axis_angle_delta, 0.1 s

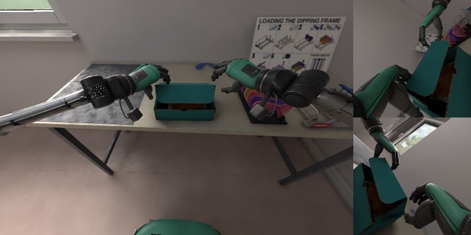R 584 -123 144, 59 25 -76, 49 64 59, 36, tips 15 22 124, 21 72 125, 4 73 125, -13 73 122, -28 75 109. L 589 88 124, 62 -24 -75, -48 64 -60, 71, tips 9 12 122, 21 -74 125, 4 -73 125, -12 -74 121, -28 -76 109. Base. Head 3 34. Camera 192 5 392, 67 5 -74, 6 -100 -1

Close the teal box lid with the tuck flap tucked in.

right position: -2.1 -1.0 0.8; rotation: 0.39 0.92 0.00 3.4; gripper: 3.7; thumb: 0.0 -0.1 0.0; index: 0.0 0.0 0.0; middle: 0.0 0.0 0.0; ring: 0.0 0.1 0.0; little: 0.0 0.0 0.0
left position: 0.0 0.0 0.0; rotation: 0.93 0.36 0.05 0.1; gripper: 7.0; thumb: 0.0 0.0 0.0; index: 0.0 0.1 0.0; ring: 0.0 0.0 0.0; little: 0.0 0.0 0.0
base: 0.0 0.0 0.0
head: 0.1 0.0
